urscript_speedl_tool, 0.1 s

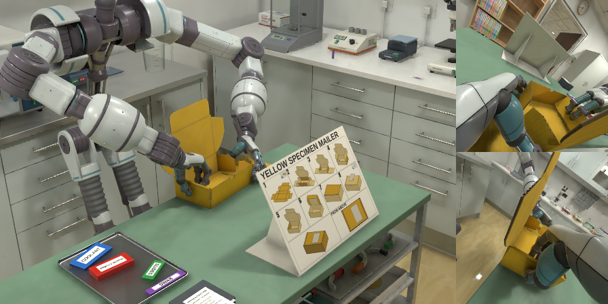R -136 975 1816, 9 99 12, 62 -15 77, 30, tips 22 35 152, 30 84 154, 6 86 154. L -4 994 1979, -59 38 -71, -77 0 64, 119, tips 20 29 142, 30 -147 142, 6 -146 143. Base. Camera 1905, -1 42 91, 100 2 0

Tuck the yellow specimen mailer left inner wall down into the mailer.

speedl(in_tool([-0.009, -0.001, 0.002, 0.15, -0.01, 0.01]), a=5) # right
rq_move(227) # right
set_thumb([0.000, 0.016, -0.002]) # right
set_index([0.000, 0.000, 0.000]) # right
set_middle([0.000, -0.012, 0.003]) # right
speedl(in_tool([0.000, 0.000, 0.000, 0.00, 0.00, 0.00]), a=5) # left
rq_move(0) # left
set_thumb([0.000, 0.000, 0.000]) # left
set_index([0.000, 0.000, 0.000]) # left
set_middle([0.000, 0.000, 0.000]) # left
set_base([0.000, 0.000, 0.00])
